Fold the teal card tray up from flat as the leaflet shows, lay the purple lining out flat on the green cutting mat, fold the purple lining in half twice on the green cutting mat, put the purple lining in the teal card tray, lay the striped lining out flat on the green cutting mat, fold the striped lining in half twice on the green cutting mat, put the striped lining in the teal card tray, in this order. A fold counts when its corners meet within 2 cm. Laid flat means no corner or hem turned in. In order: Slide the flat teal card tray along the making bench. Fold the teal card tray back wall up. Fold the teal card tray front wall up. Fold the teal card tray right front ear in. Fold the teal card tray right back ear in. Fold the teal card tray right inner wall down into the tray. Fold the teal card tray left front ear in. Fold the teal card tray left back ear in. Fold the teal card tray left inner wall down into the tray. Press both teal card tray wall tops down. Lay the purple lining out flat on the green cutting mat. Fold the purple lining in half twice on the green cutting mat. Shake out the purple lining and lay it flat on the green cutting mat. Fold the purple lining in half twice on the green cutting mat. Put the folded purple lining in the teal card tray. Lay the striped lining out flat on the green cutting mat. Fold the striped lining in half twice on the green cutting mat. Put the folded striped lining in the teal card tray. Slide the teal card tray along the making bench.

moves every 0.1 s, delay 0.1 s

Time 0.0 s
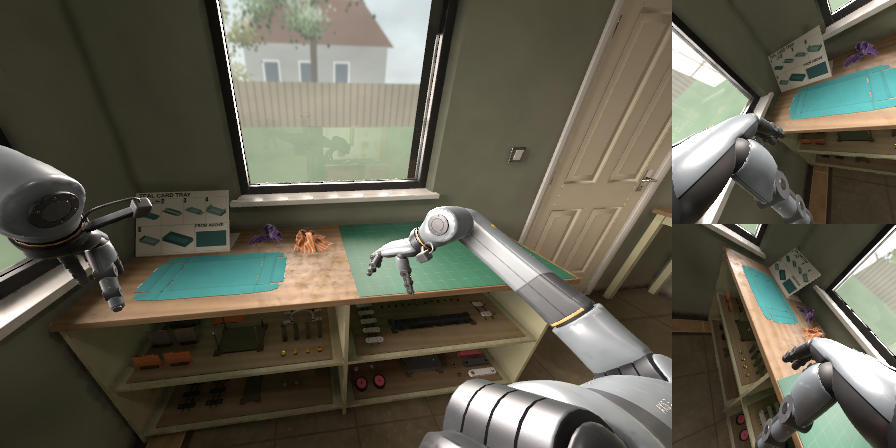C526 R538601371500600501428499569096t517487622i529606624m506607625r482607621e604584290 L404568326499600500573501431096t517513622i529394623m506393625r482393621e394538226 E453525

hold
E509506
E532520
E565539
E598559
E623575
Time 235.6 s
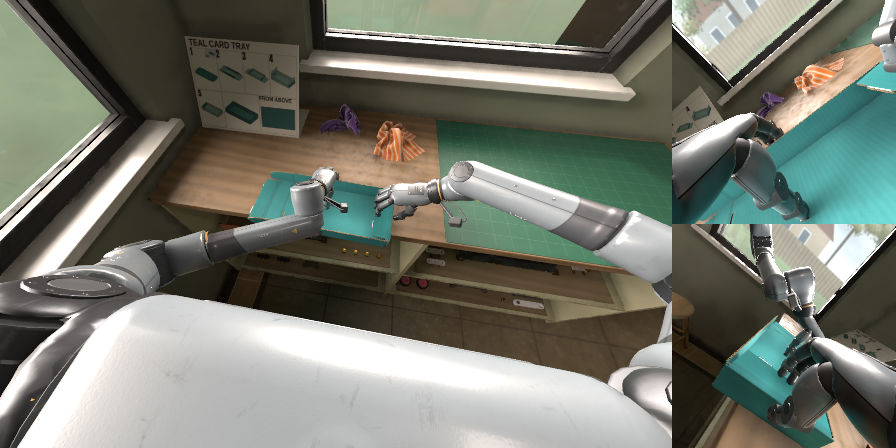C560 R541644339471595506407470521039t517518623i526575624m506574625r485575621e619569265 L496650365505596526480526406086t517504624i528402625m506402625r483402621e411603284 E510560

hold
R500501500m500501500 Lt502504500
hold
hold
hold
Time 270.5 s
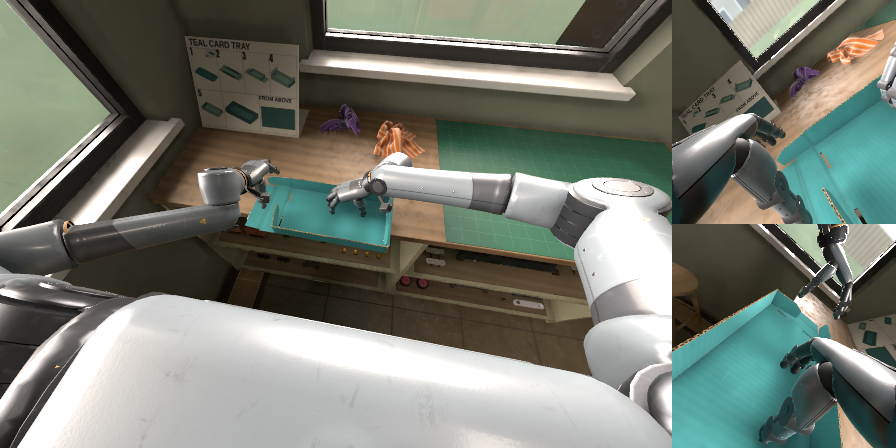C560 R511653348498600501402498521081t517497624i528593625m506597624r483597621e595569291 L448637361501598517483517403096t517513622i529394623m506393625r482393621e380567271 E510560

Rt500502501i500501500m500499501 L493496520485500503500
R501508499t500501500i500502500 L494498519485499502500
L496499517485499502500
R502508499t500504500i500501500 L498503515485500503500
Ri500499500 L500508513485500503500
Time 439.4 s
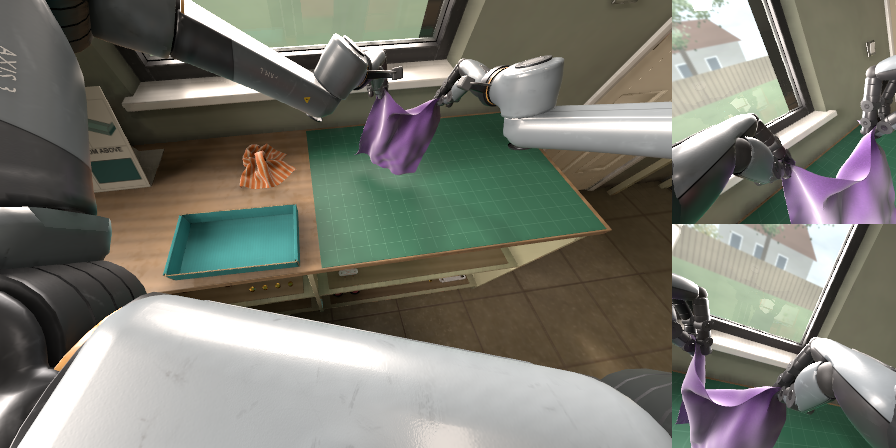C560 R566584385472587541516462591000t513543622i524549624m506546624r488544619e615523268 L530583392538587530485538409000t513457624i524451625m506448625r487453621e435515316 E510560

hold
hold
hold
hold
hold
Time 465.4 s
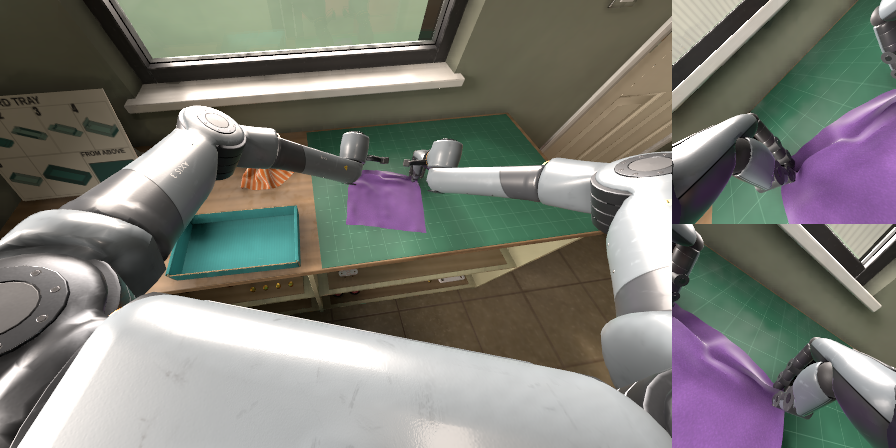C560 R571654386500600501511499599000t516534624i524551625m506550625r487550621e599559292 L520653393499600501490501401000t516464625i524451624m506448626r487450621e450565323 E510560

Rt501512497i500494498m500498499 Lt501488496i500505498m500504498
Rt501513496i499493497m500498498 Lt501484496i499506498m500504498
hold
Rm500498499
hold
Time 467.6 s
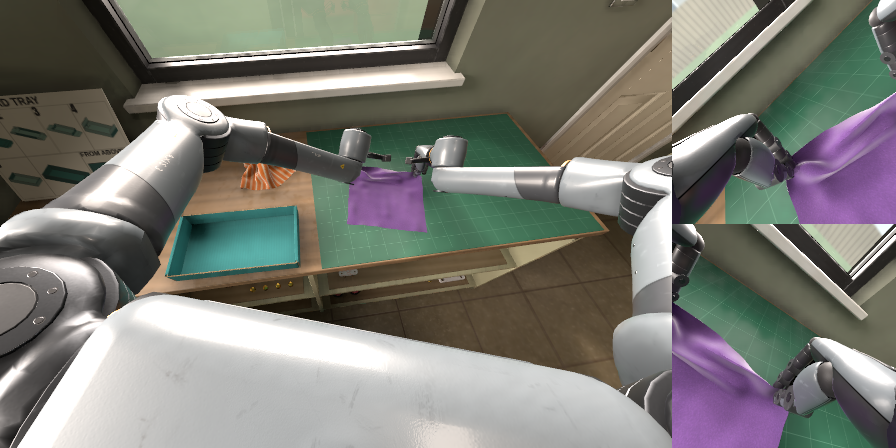C560 R570647384501600506511494599000t516537624i524551625m506550624r487547621e603556288 L519647390499600506491506401000t517460624i523454624m506448625r487453621e445561323 E510560

hold
hold
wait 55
R500497497 L500497497501500500500
R499494495502500500500 L500495495502500500500
R499492494503500499500 L500493493503500499500
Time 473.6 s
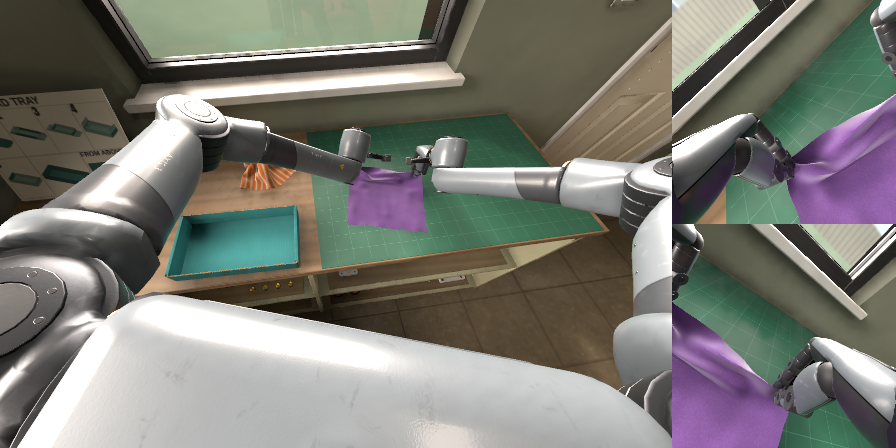C560 R570647383501600506511494599000t516537624i524551625m506550624r487547621e605555286 L519646390499600507491507401000t517460624i523454624m506448625r487453621e444561323 E510560

R498493492503500499500 L500491492503500499500
R498492491504500500500 L499491491504500500500e493493500
R498491490505500500500 L500491490504500500500
R499491489505500500500 L499492488505500500500
R499492487505500500500 L499492487505500499500
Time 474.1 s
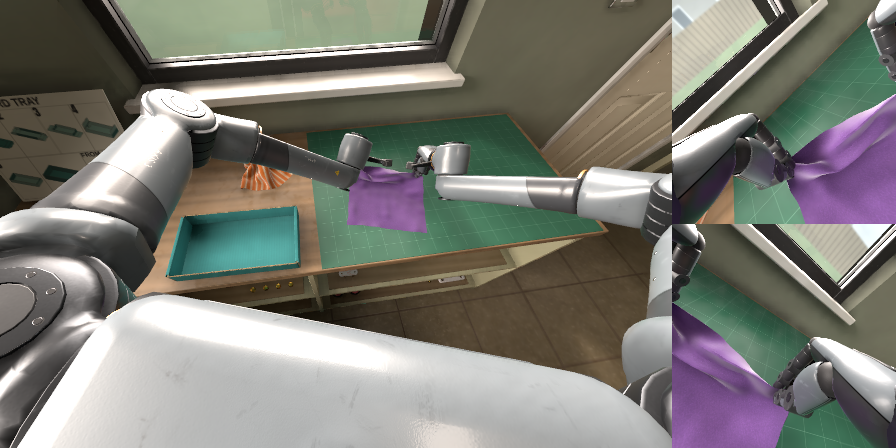C560 R569643379502599514511486598000t516537624i524551625m506550624r487547621e610556281 L519642385500599514491514401000t517460624i523454624m506448625r487453621e440559323 E510560

R498492486505500500500 L499493487505500499500
R498493486505500499500 L498494487505500500500
R499495486505500499500e509499489 L499495485504500500500
R499495486505499500500 L499496485504500499500e495498500
R499496485504499500500 L499496486505500499500
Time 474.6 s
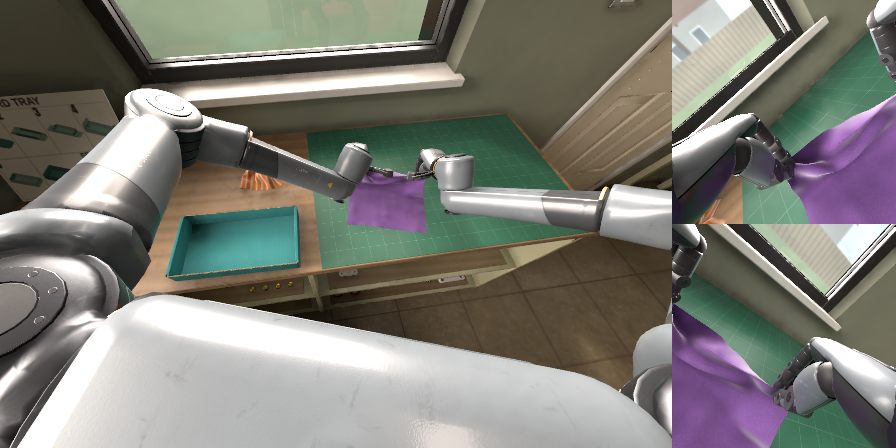C560 R569639373503597523511477597000t516537624i524551625m506550624r487547621e615555276 L519638379501597522491522403000t517460624i523454624m506448625r487453621e436558322 E510560

R499497484504500500500 L499497485505500500500
R498499484505500499500 L498499484505500500500
R499501485506500499500 L498500485505500500500
R499503486506500500500 L499502485505500500500
R499503486505500500500 L499504485506500500500
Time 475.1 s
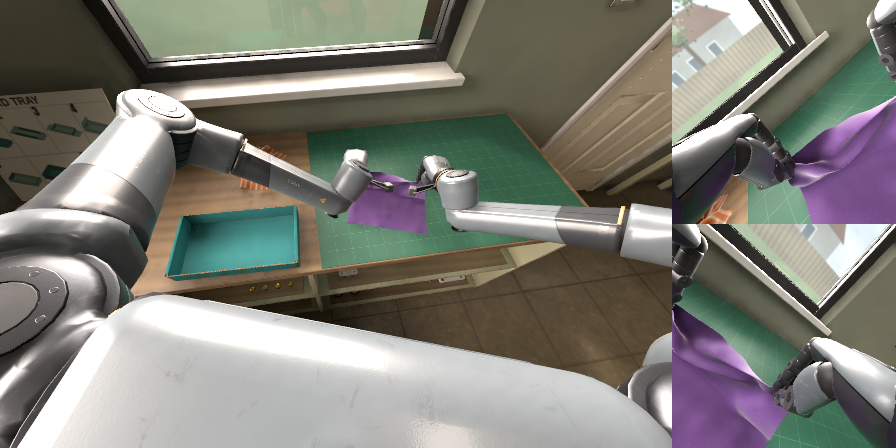C560 R568637365504595532510468594000t516537624i524551625m506550624r487547621e619557269 L518636371502595532491532406000t517460624i523454624m506448625r487453621e434559322 E510560

R499504485505500499500 L499504486506500499500e501506499
R498505485506500499500 L499504486506500499500
R498506486506500500500 L499506486505500499500
R499507486505500500500e502506493 L499507486505500500500
R499508487505500499500 L499508486506500500500
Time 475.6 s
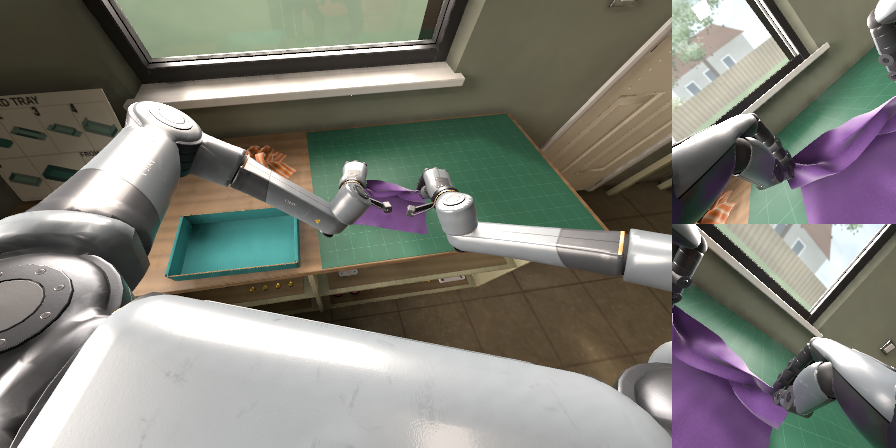C560 R567640357505591542509458590000t516537624i524551625m506550624r487547621e621562263 L517639363503591542492542410000t516460624i523454624m506448625r487453621e434563321 E510560

R499509487505500499500 L499509486505500499500
R499509488505500500500 L499510488505500499500
R499510489505500500500 L499510489505500500500
R499511489505500499500 L499510490505500500500
R500511490505500499500 L500510490505500500500e507509499
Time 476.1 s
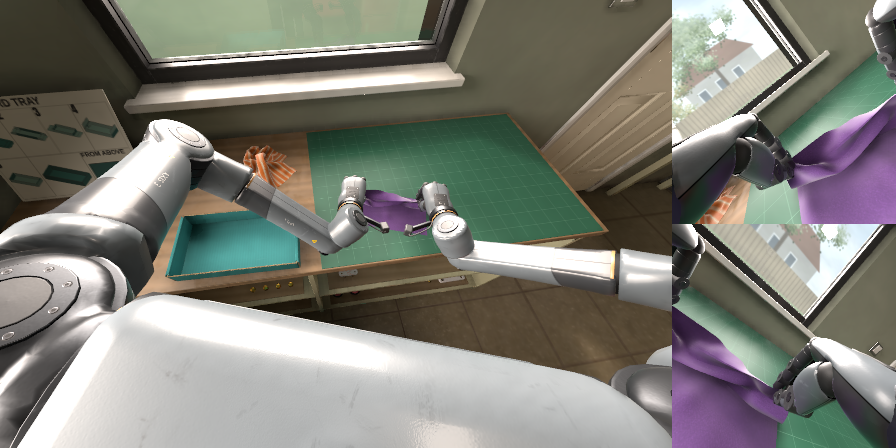C560 R567644351506586550509449586000t516537624i524551625m506550624r487547621e622567260 L517644357504586551492551414000t516460624i523454624m506448625r487453621e435570319 E510560

R499510492504500500500 L500510491504500500500
R499509493504500500500 L500508493504500499500
R499507494 L499507494503500499500
R499507495502500500500e498502501 L499507495502500500500
hold
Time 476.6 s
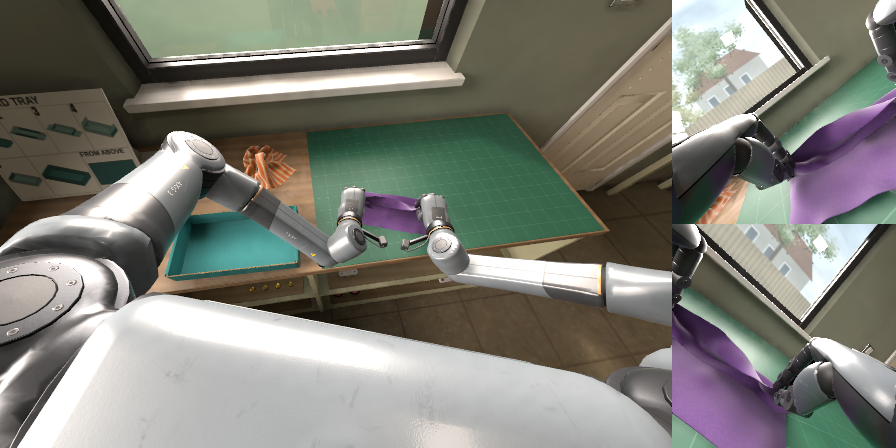C560 R566649347507582557509443582000t516537624i524551625m506550624r487547621e621571258 L517648353505582557493557418000t516460624i523454624m506448625r487453621e438574318 E510560

R500501500
hold
hold
hold
R500499498
R500499497 L500500499
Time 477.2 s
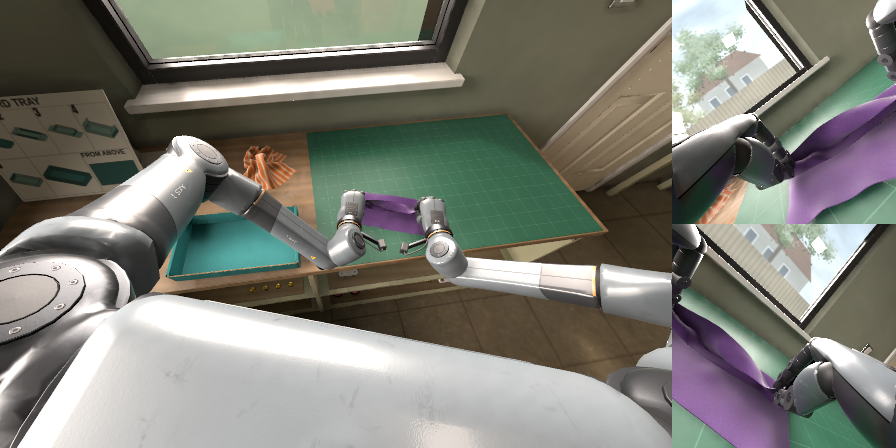C560 R566651346507581558509442581000t516537624i524551625m506550624r487547621e620572259 L517650352505581558492558419000t516460624i523454624m506448625r487453621e439575318 E510560

R500500497 L499500498500501500500
R500500496500501500500
R499500495 L500500499500501500500
R499500495500502500500 L500500498500502500500
R499500495
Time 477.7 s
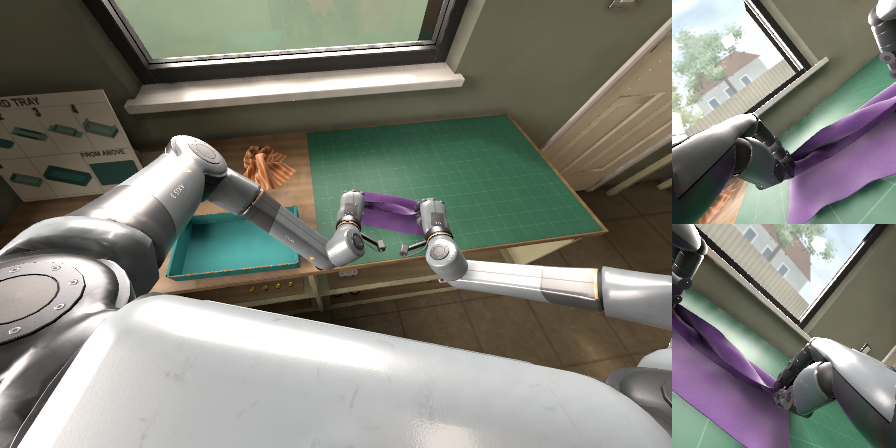C560 R566651344507582558509442581000t516537624i524551625m506550624r487547621e621572258 L517650351505582558491558419000t516460624i523454624m506448625r487453621e438575318 E510560

R498500496500501500500 L499500498500501500500
R499500496
R499500497
R500500498
hold
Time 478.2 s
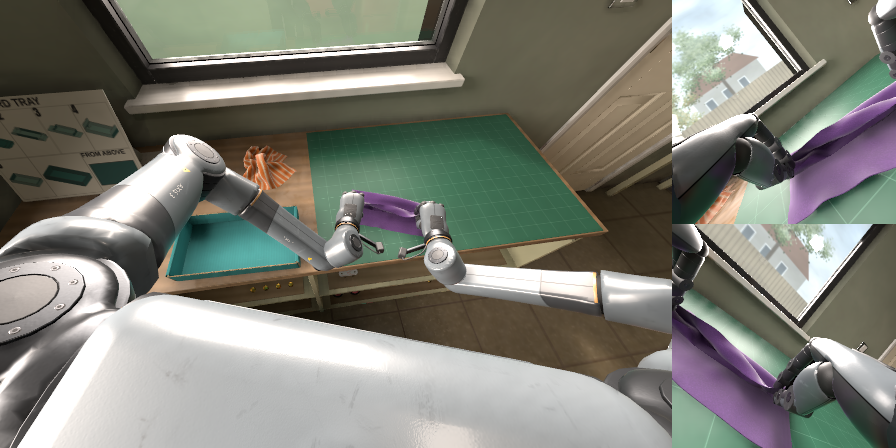C560 R566651342508582557511442581000t516537624i524551625m506550624r487547621e621573257 L516650351506582558490558419000t516460624i523454624m506448625r487453621e438575318 E510560

hold
hold
hold
Rt502512496i499492497m500498499r500503500 Lt502488495i500504498m500504498r500497500
Rt501501498i500504500m500508500r499510501 Lt501500498i501492502m500494499r499493500
Rt501488500i501515501m500517501r498521501 Lt500515500i502480502m500484500r498476502
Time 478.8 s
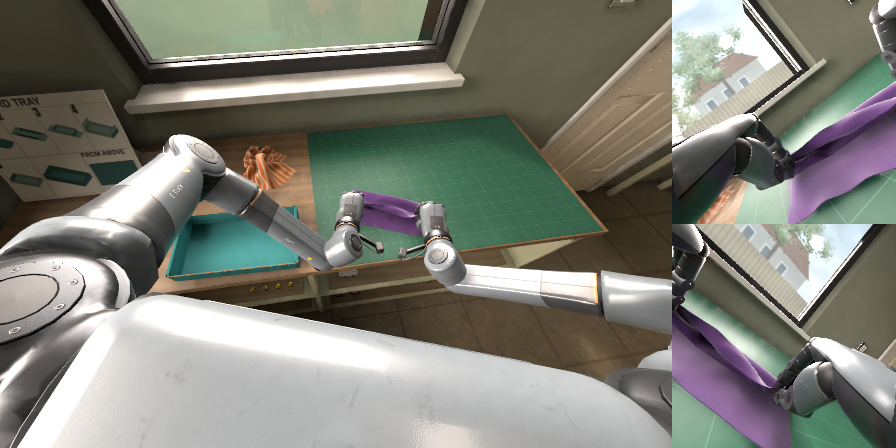C560 R566651342508582557511442581000t516537624i524552625m506551624r487549621e621573257 L516650351506582558490558419000t517460624i523453624m506448625r487451621e438575318 E510560

Rt500483500i502521501m500522501r498521501 Lt500518501i502477501m500478501r498481500
Rt500483501i502516500m500515501r499513499 Lt500519501m500484500r498482500
Rt500491500i501510499m500508500r499508499 Lt500510500i501489499r499492499
hold
hold
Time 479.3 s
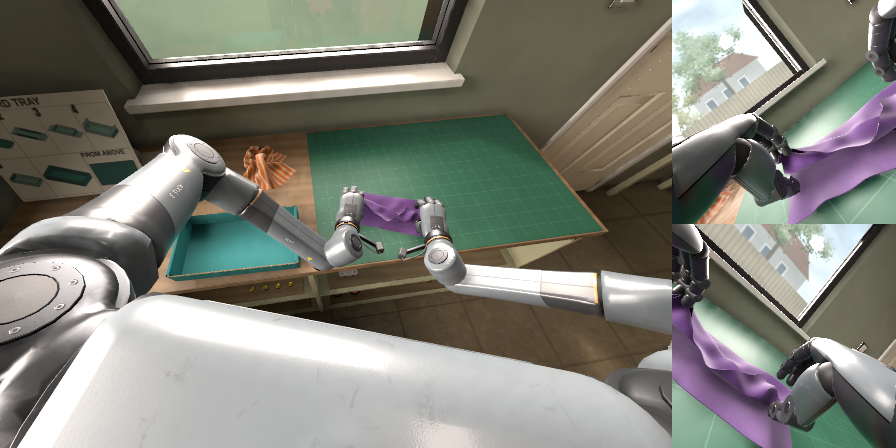C560 R566651342508582557511442581035t517521623i526572625m506573625r485571621e621573257 L516650351506582558490558419035t517479624i526428625m506427625r485427621e438575318 E510560

hold
hold
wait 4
R499500498 L500499497
R499499495 L499498494
R499498491 L498498491
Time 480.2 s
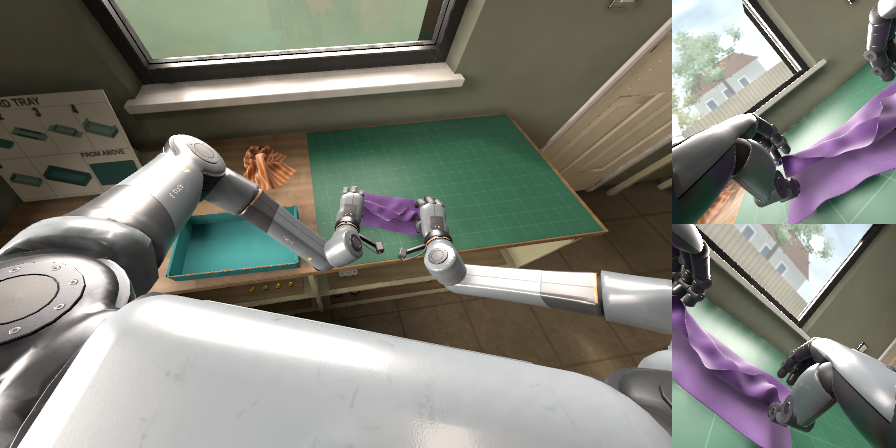C560 R566651342508582557511442581036t517520623i526574625m506573625r485573621e621573257 L516650350506582558490558419037t517480624i526427624m506427625r485426621e438575318 E510560

R499497489499501500500 L498497489499500500500
R499496488498501500500 L497497488498500500500
R498496487497500500500 L497496487498500500500e497497502
R498495486497500500500e505493496 L497495486497500501500
R498493486497500500500 L497493486497500501500
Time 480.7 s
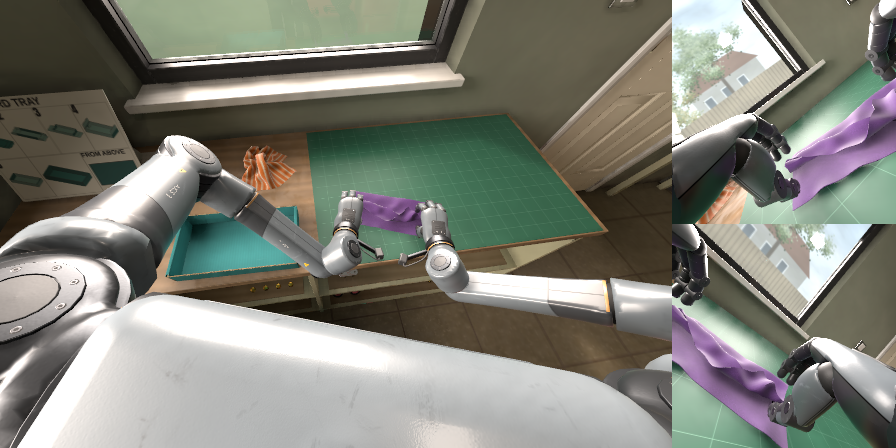C560 R565649336508583555511444582036t517520623i526574625m506573625r485573621e623571254 L515648344506583556490556418037t517480624i526427624m506427625r485426621e436574318 E510560

R499491487497500501500 L496491487497500500500
R499489488495500501500 L496489488495500500500
R500487489494500501500 L496487490494500501500
R501486491494500501500 L496486492494500501500
R501486492494500501500 L497486492494500501500e492487502
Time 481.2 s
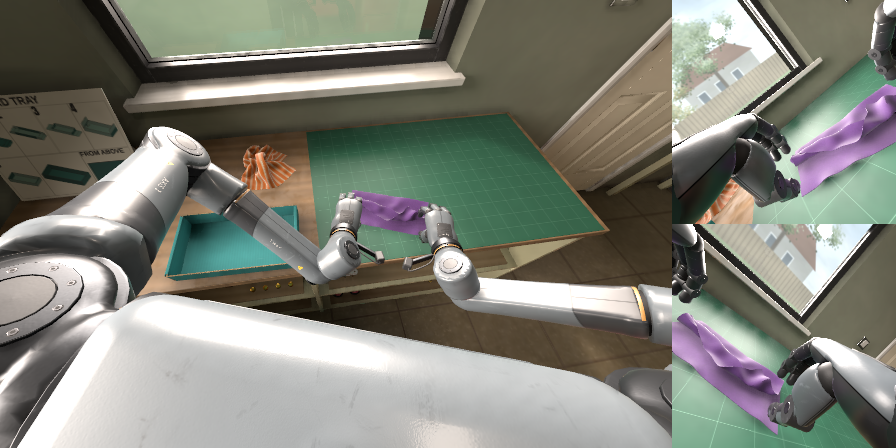C560 R565642328507588547512452587036t517520623i526574625m506573625r485573621e626563249 L513641337505588548489548413037t517480624i526426624m506427625r485426621e431570318 E510560

R501485493494500500500 L497485493494500501500
R501484494494500500500 L497485495494500501500
R501484495494500501500 L497486496494500501500
R501485497494500501500 L497485498494500501500
R502486498494500501500 L497486499493500501500
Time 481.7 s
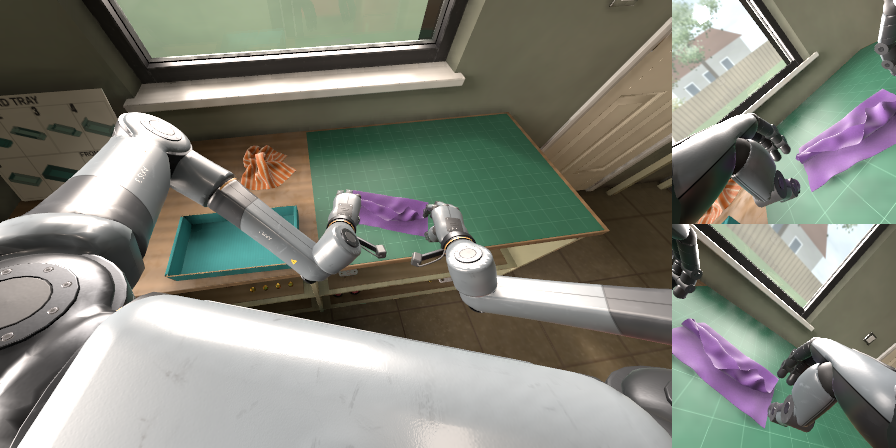C560 R565634324506593537513463592036t517520623i526574625m506573625r485573621e628554245 L511634334504593537488538408037t517480624i526426624m506427625r485426621e426564319 E510560

R502487498493500501500 L498487499493500501500e493486500
R501488499494500500500 L498488500495500501500
R501490499496500500500 L499489500496500501500
R500491499497500501500 L499491499497500500500
R501493499 L499494499498500500500
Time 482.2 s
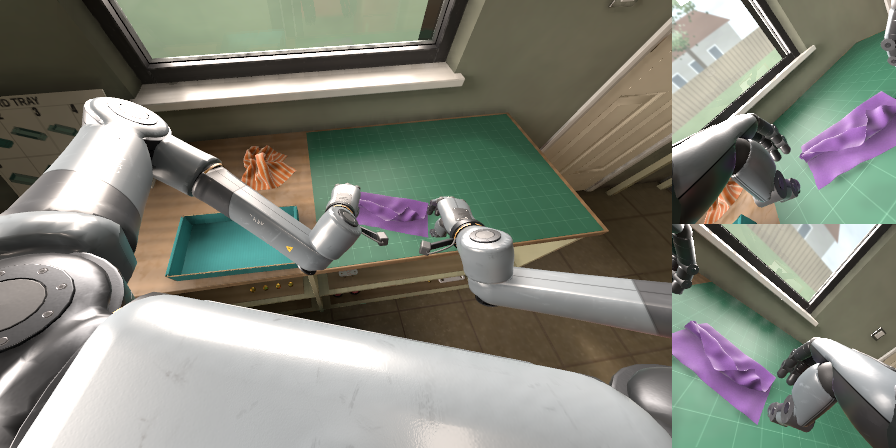C560 R566629323505596527513472595036t517520623i526574625m506573625r485573621e629548243 L510628333503596528488528405037t517480624i526426624m506427625r485426621e422558318 E510560

R500497500499500500500
hold
hold
hold
R499501503500498500500 L501501503
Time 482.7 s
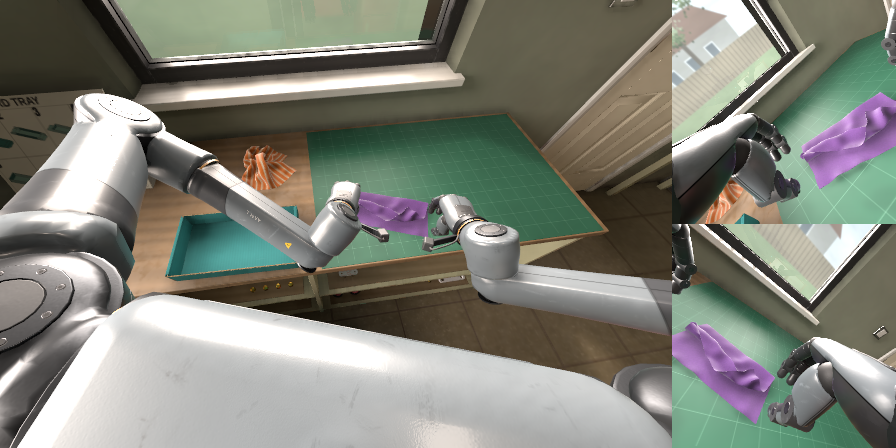C560 R566627323504596526513474596036t517520623i526574625m506573625r485573621e629548243 L510627333502596527488527404037t517480624i526426624m506427625r485426621e422558318 E510560

R497502507499496500500 L502502506
R495502511498493499500 L504503508500501499500
R495503512498490499500 L504504510500501498500
R495503514498488500500 L504504511500501498500e501498501
R494503515497487500500e498495509 L505504511499501498500
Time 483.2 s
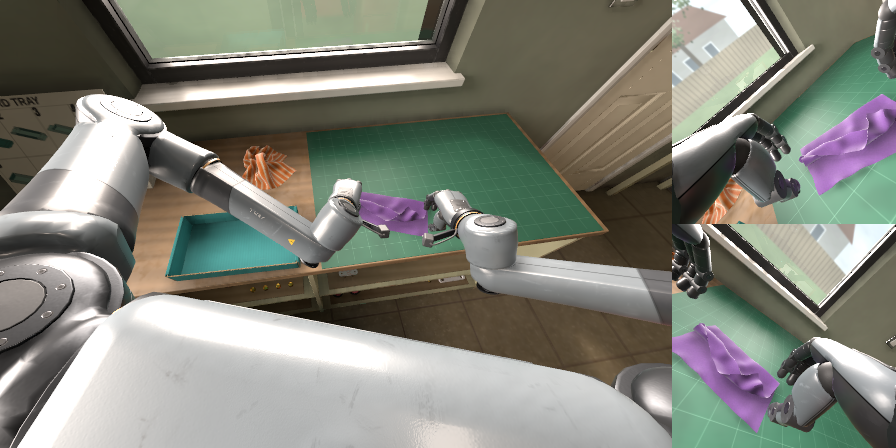C560 R564628327503597524503476597036t517520623i526574625m506573625r485573621e628548245 L511628336504596527487527405037t517480624i526426624m506427625r485426621e422558318 E510560

R493503515496487499500 L506504512499501498500
R493504516497487499500 L506505513500501498500
R493505517497486499500 L505506513500501498500
R492504517497486500500 L506505513500501498500
R492503517497487500500 L506505513500501498500
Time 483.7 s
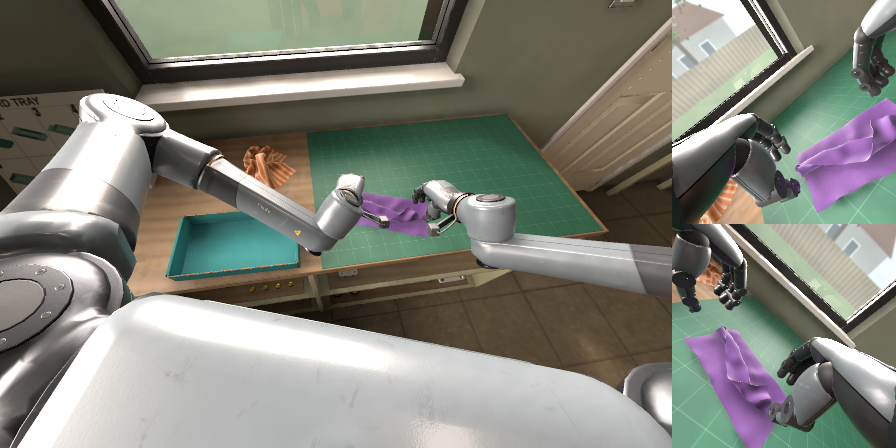C560 R560631337498598518476483595036t517520623i526574625m506573625r485573621e626547253 L515631343508596525486526405037t517480624i526426624m506427625r485426621e424559319 E510560

R492504517497487499500 L506505513500501498500
R493504517497486499500 L505505513500501498500
R493504516497486499500 L505505513500501498500
R492505516497487500500 L505505513500501498500
R492506516497487500500 L506505512500501498500e504500502
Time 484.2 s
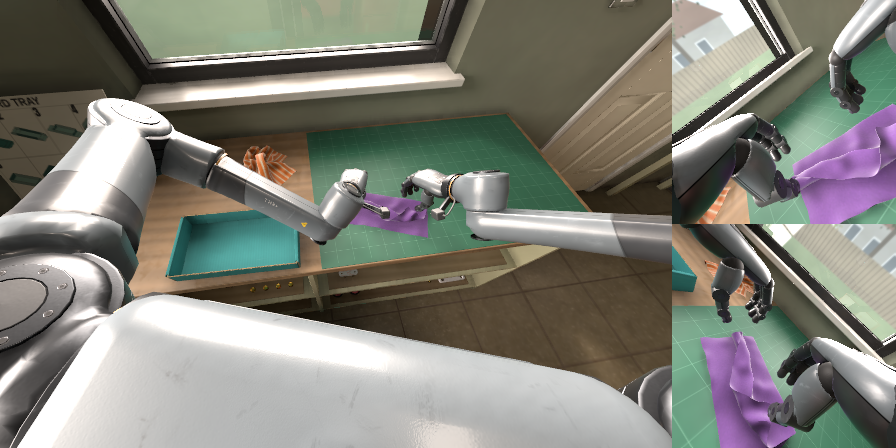C560 R556633345496599511454488588036t517520623i526574625m506573625r485573621e623544262 L518634350511596525485527405037t517480624i526426624m506427625r485426621e425560319 E510560

R492507516497487499500 L506506512500501498500
R492509516497487498500 L505506512500501498500
R491510516498486497500 L504507511499501498500
R491511515498486497500 L504509511499501498500
R491511514498487497500 L504510510500501498500
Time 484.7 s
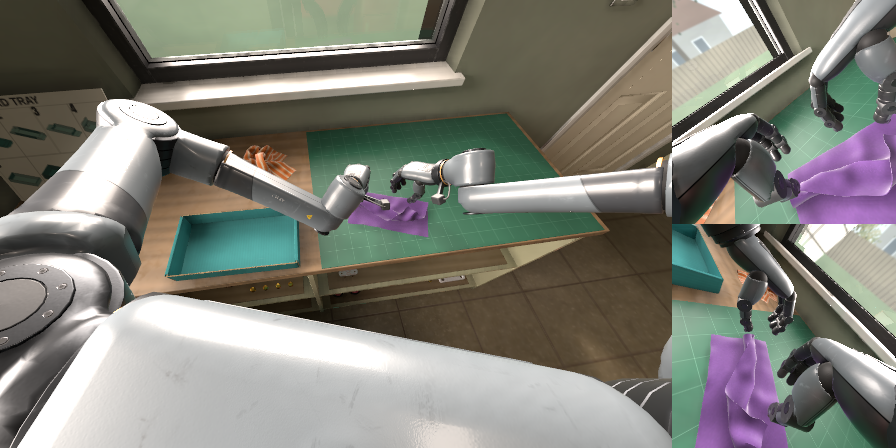C560 R552637353496600505433494574036t517520623i526574625m506573625r485573621e612536278 L521637356515596524485526405037t517480624i526426624m506427625r485426621e427561319 E510560

R493512513498487497500 L504510509500501498500
R493513513498487498500 L504511508500500498500
R493513512498487498500e469504523 L504511507500500498500
R495514509498489498500 L504509506500501498500
R496515506499492498500e487514511 L503508506e504503500
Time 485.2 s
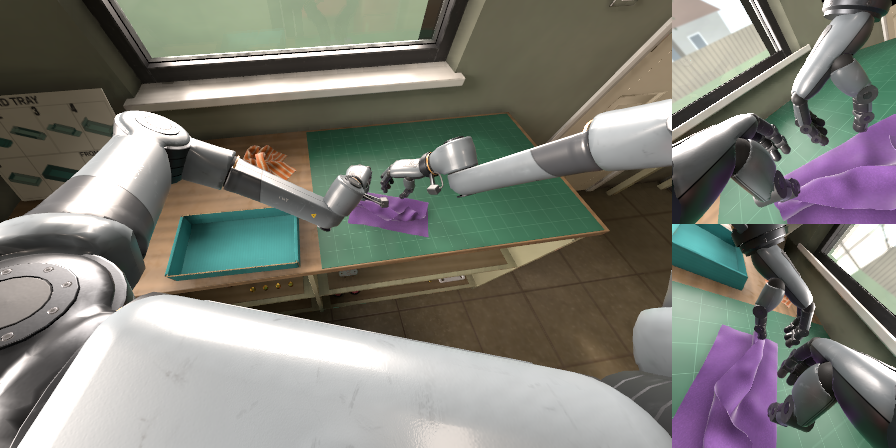C560 R548645361501600500415500553036t517520623i526574625m506573625r485573621e592534295 L523643362519595523484526405037t517480624i526426624m506427625r485426621e429566319 E510560

R497516503499495499500 L502508505500500499500
R498514502 L503506503
R500508501 L502503501500500499500
R500502500501500500500
R500500500
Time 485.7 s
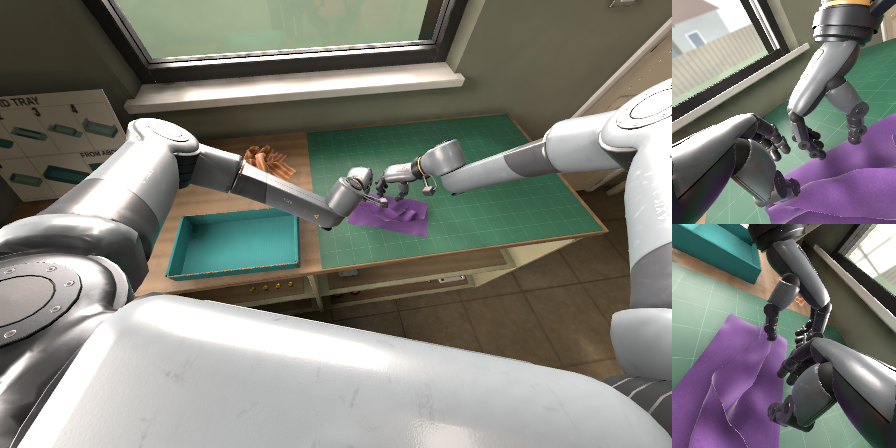C560 R547652363502600499412502547036t517520623i526574625m506573625r485573621e589540297 L525647364520595523484526405037t517480624i526426624m506427625r485426621e431568319 E510560

hold
L500500500
R500501500
R500502500
R500502500
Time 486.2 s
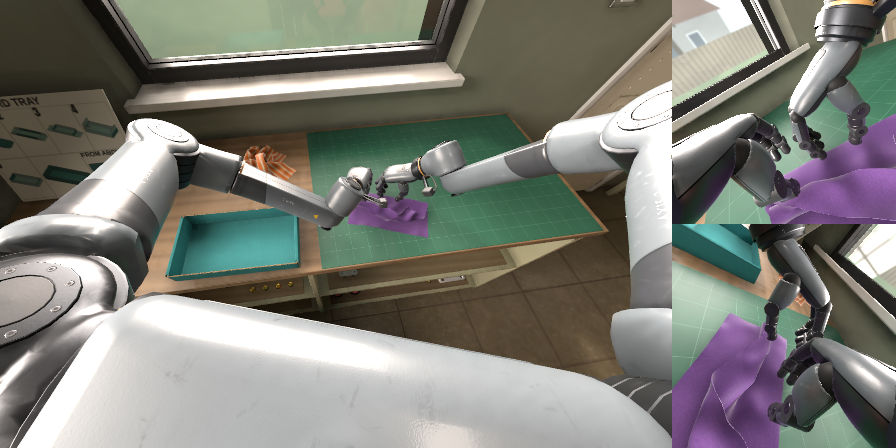C560 R547652363502600500412502547036t517520623i526574625m506573625r485573621e590540297 L525647364521595523484527405037t517480624i526426624m506427625r485426621e430568319 E510560

R500502499
R500502500
R500502500
R500502500
R500502500
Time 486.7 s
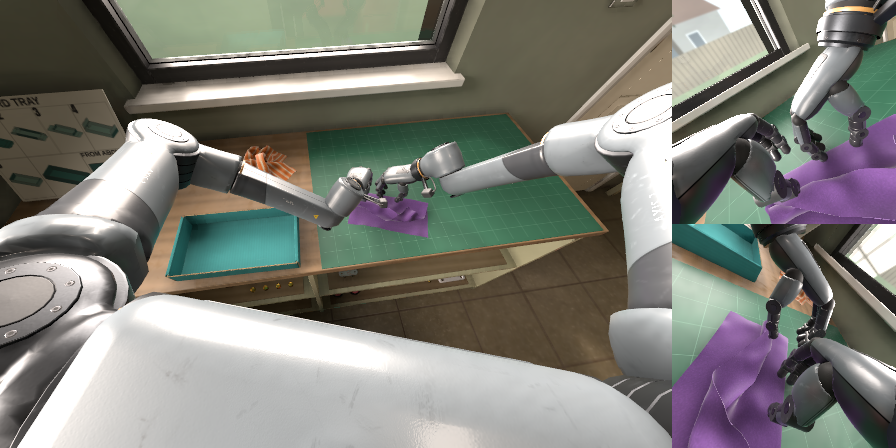C560 R547654363502600500412502547036t517520623i526574625m506573625r485573621e590542297 L525647364521595523484527405037t517480624i526426624m506427625r485426621e430568319 E510560

R500502500
R500502500
hold
hold
R500502499 L500501501
L500503501
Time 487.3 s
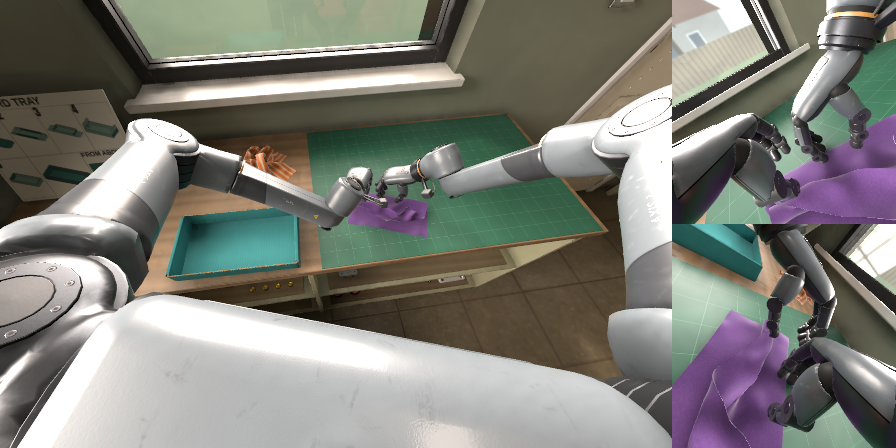C560 R547654363502600500412502547036t517520623i526573625m506573625r485573621e590542297 L525647364521595523484527405037t517480624i526426624m506427625r485426621e431568319 E510560

L500504500
R500503500 L500504499
L500504500
L500504500
R501502499 L500504500
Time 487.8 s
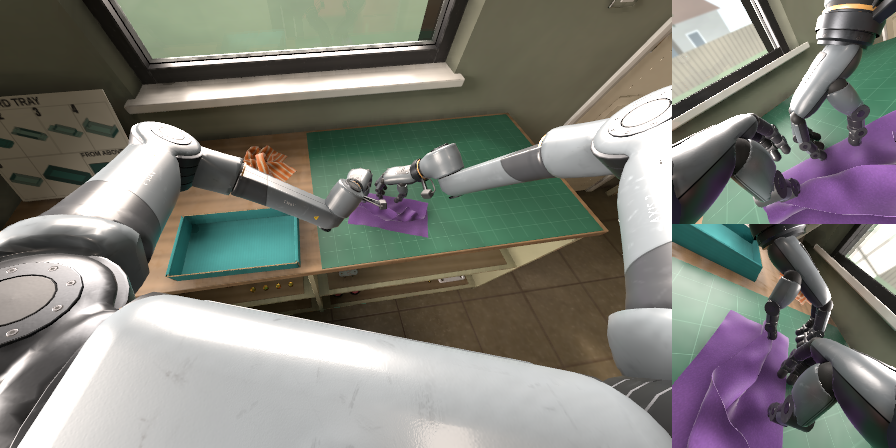C560 R547654363502600500412501547036t517520623i526573625m506573625r485573621e590543298 L525649364521595523484527405037t517480624i526426624m506427625r485426621e431569319 E510560

L500504500
R501503499 L500504501
L500503500
hold
L501501500
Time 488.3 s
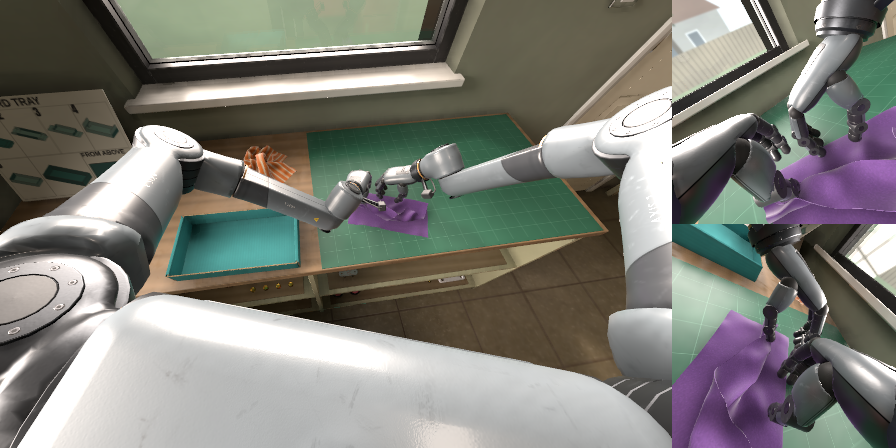C560 R547654363501600500412501547036t517520623i526573625m506573625r485573621e590543297 L524651364520595523484527405037t517480624i526426624m506427625r485426621e431570318 E510560

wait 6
L500501501
hold
hold
L500501500
L500501499
L500501498
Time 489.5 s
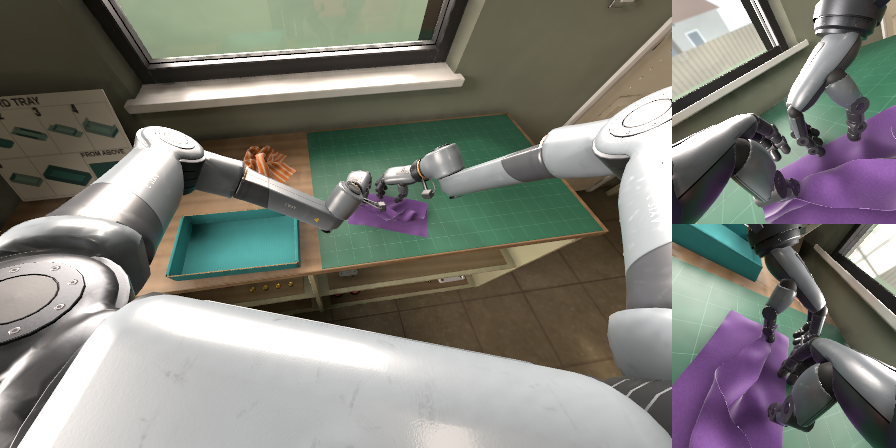C560 R547654363501600500412501547036t517520623i526573625m506573625r485573621e590543297 L525651364521595523484527405037t517480624i526426624m506427625r485426621e431571318 E510560

L500501497
L499501495
L499502494
L499502493
L498501493
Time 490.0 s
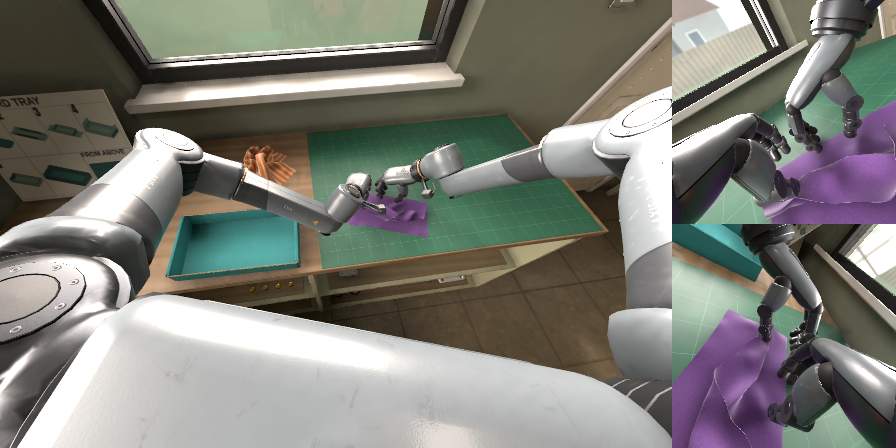C560 R547654363501600500412501547036t517520623i526573625m506573625r485573621e590543297 L524651362521595523484527405036t517479624i526426624m506427625r485426621e431571318 E510560

L498501493
L499502493
L499502493
L498501493
L498501493
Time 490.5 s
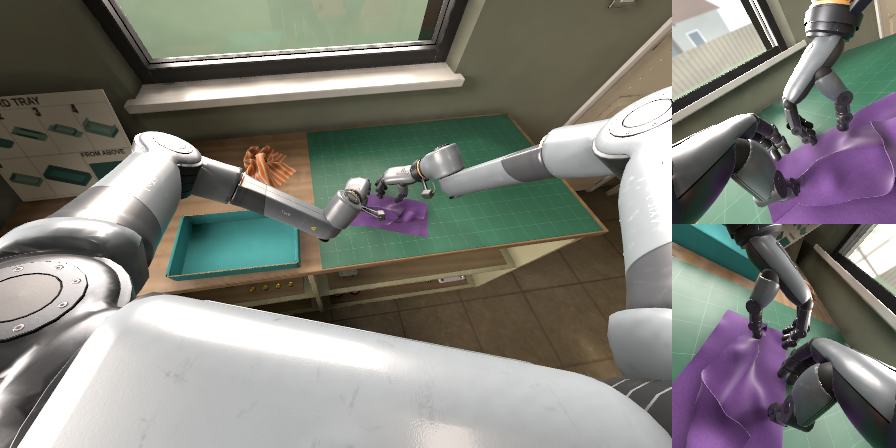C560 R547654363501600500412501547036t517520623i526573625m506573625r485573621e590543297 L524652358521595523484527405036t517479624i526426624m506427625r485426621e430572317 E510560

L499501494
L499501495
L499501496
L500501497
hold
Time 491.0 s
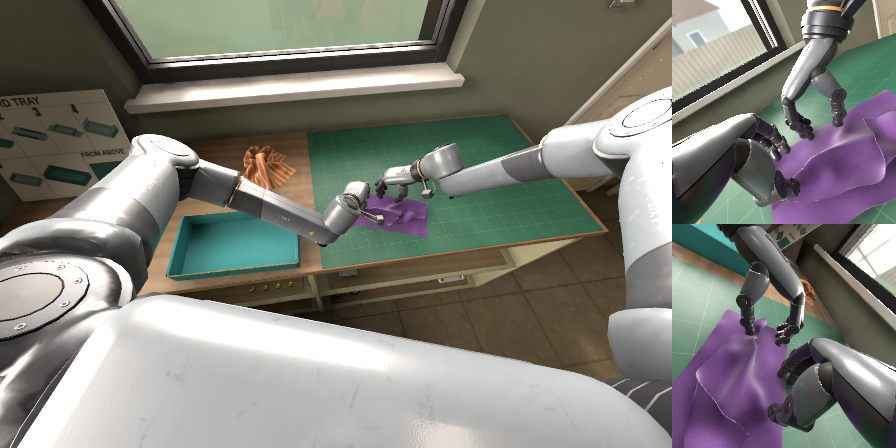C560 R547654363501600500412501547036t517520623i526573625m506573625r485573621e590543297 L523652355521595523484527405036t517479624i526426624m506427625r485426621e428573317 E510560

hold
Ri500499500
Lt500502500
L500501500
L500501499
L499501498
L499501497
L499501496
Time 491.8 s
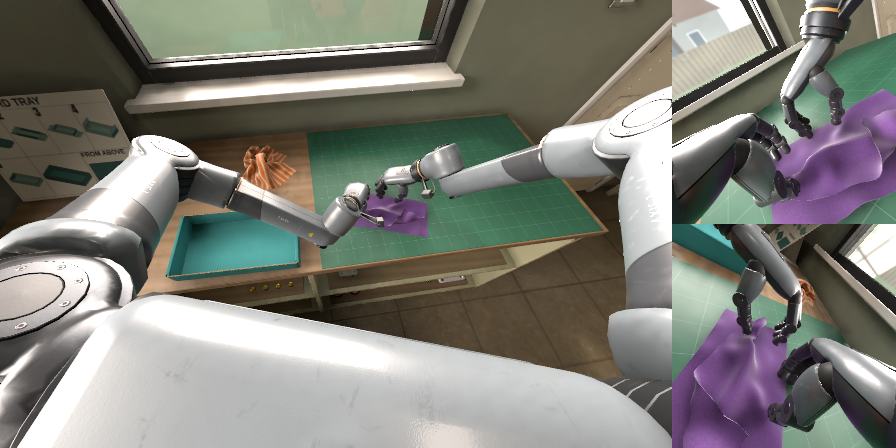C560 R547654363501600500412501547036t517520623i526573625m506573625r485573621e590543297 L523652354521595523484527405036t517479623i526426624m506427625r485426621e428573316 E510560

L499501494
L499502493
L499502493t499503500
L498502493
Ri500500501 L498503493t499504501
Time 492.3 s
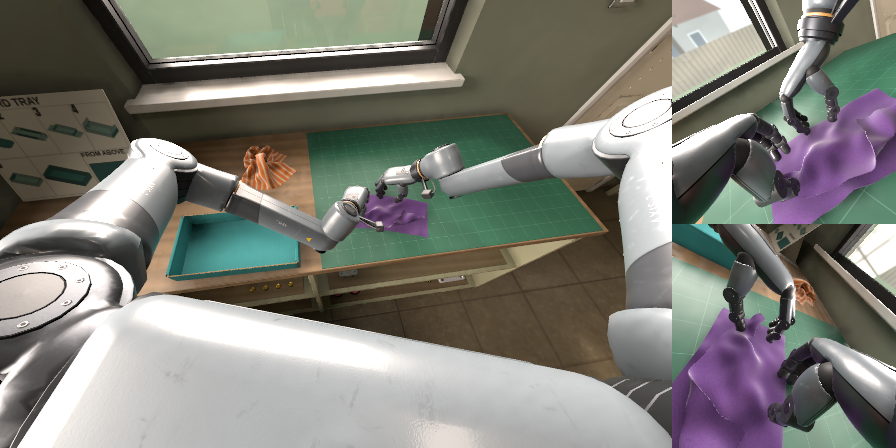C560 R547654363501600500412501547036t517520623i526573625m506573625r485573621e590543297 L522652350521595523484527405035t517479623i526426624m506427625r485426621e427574316 E510560

Ri500501500 L498503494
Ri500501500 L498503494
R500503500i500500499 L498503494t499506501
L499503495t499507501
L499503497t499508501
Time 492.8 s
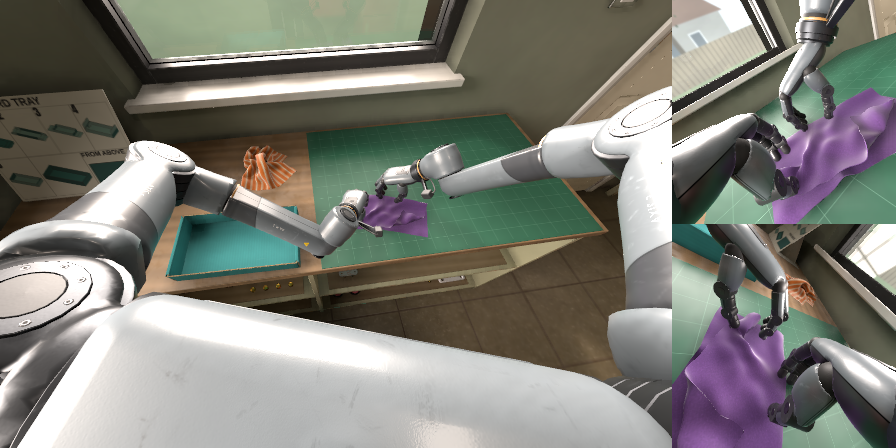C560 R547654363501600500412501547036t517520623i526573624m506573625r485573621e590543297 L521653347521595523484527405033t517476623i526426624m506427625r485426621e426575315 E510560

Ri500500501 Lt498509501
hold
Lt498510501
R501503500
Ri500501500 Lt498510500
Lt498510500
L499503500t498510500
L499501500t498510501
L499498500
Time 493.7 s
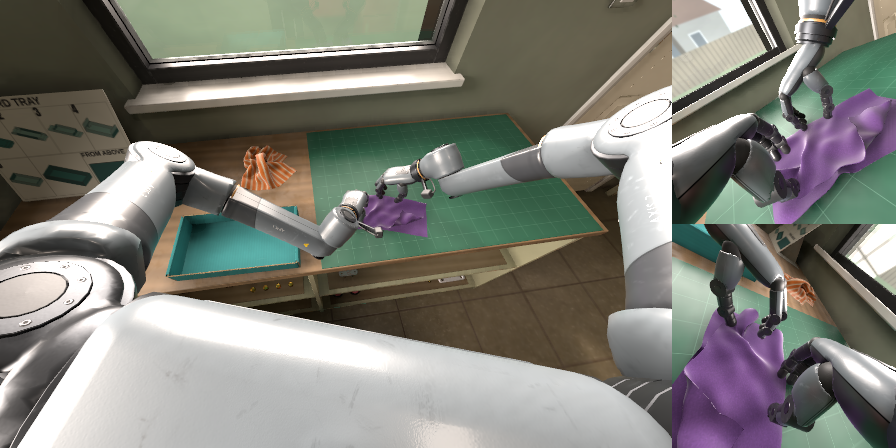C560 R547654363501600500412501547036t517520623i526573625m506573625r485573621e590543298 L521652347521595523485527405036t517479623i526426624m506427625r485426621e426575315 E510560

L499495500
L498492501t499505500
R501503499 L498490503500500501500t501498500
Ri500502501 L497489503499500502500t501493499
L496489502499500503500t501493499
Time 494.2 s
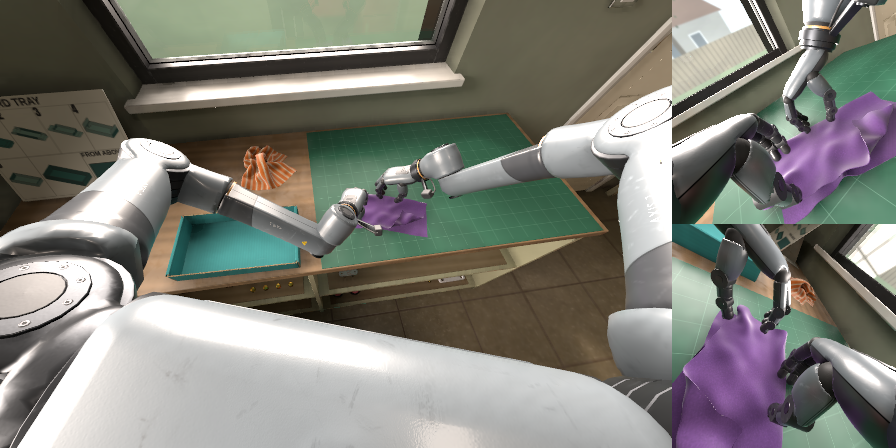C560 R547654363501600500412501547036t517520623i526573625m506573625r485573621e590543297 L520649347520595523484526405044t516487624i526426624m506427625r485426621e424572315 E510560

L495490503499499503500
L495490503t501497500e497489503
L494490503499500502500
L494492503499500503500
R500503500i500502500 L495493503
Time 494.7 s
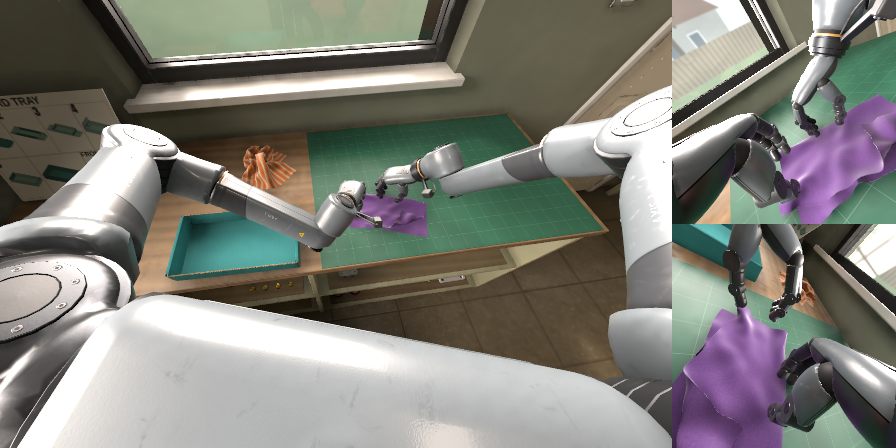C560 R547654363501600500412501547036t517520623i526573625m506573625r485573621e590542297 L517643348516596522484524404037t517480623i526426624m506427625r485426621e422567316 E510560

L496494502500499502500
L497494502
R501502499
Ri500502500 L499499501
R500503500
